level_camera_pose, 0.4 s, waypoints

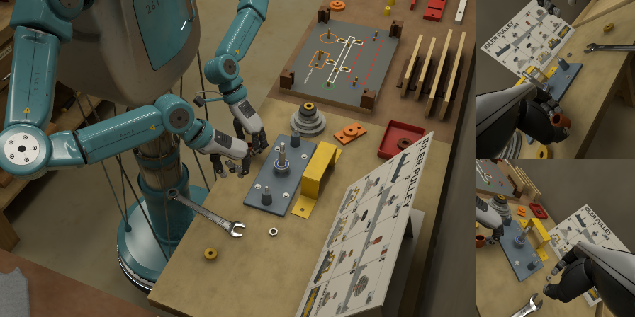R -50 883 748, 0 100 0, 100 0 -6, 11, tips 15 28 124, 15 65 125, 6 43 74. L -12 1009 947, -1 100 -1, -72 0 69, 26, tips 15 -25 125, 24 -67 125, 7 -66 126. Base. Camera 1899, -3 74 67, 100 4 0
R488721437500600500600500494011t500500500i500500500m500500500 L497752487499600499428500569026t500500500i500500500m500500500 B500500500

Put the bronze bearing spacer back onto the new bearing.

R488721437500600500600500494012i500500501 L497752487500600500427501569004t500495500i500507500m500503500
